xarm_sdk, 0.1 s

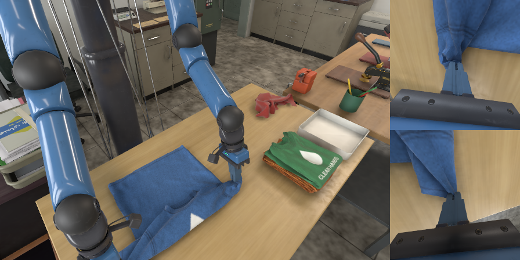R 622 -303 31, 24 2 -97, 97 8 24, 2. L 588 133 30, 25 2 -97, -96 10 -24, 3. Base. Camera 872 -259 650, -59 45 -66, 60 80 0
right.set_servo_cartesian([622.5, -302.9, 30.8, 166.1, 0.0, 94.5])
right.set_gripper_position(23)
left.set_servo_cartesian([587.7, 132.9, 30.1, -165.9, 2.6, -95.2])
left.set_gripper_position(23)
base.move(0.0, 0.0, 0.0)

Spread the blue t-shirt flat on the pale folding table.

right.set_servo_cartesian([623.4, -303.5, 29.4, 165.4, 0.0, 94.5])
right.set_gripper_position(258)
left.set_servo_cartesian([587.9, 137.8, 28.7, -166.0, 2.6, -95.2])
left.set_gripper_position(258)
base.move(-0.1, 0.0, 0.0)
